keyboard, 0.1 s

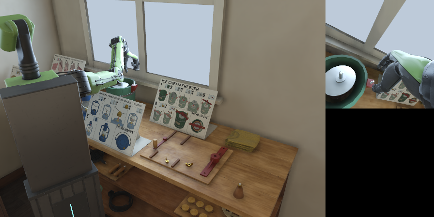R -224 585 1724, -5 100 -3, 74 5 67, 53, tips 15 13 124, 24 80 126, 6 81 125, -10 40 66. Base. Camera 918, -1 46 89, 100 2 0

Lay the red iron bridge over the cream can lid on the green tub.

> d1 x1 B -9 0 -2.6
